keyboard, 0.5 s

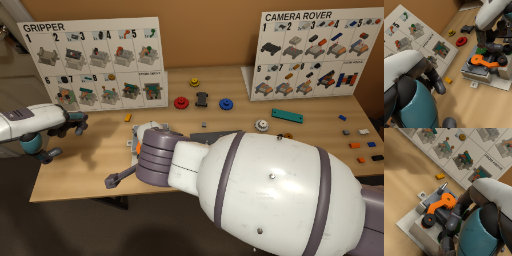R -106 527 204, 0 100 -5, -33 5 94, 6, tips 26 37 134, 28 71 136, 9 56 79. L -320 449 208, 0 100 1, -55 1 -84, 28, tips 24 -24 133, 25 -92 135, 9 -54 93. Base. Camera 601, 0 87 49, 100 0 0

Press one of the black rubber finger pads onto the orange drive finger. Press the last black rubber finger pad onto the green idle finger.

R> r6 w1 x6 L> f1
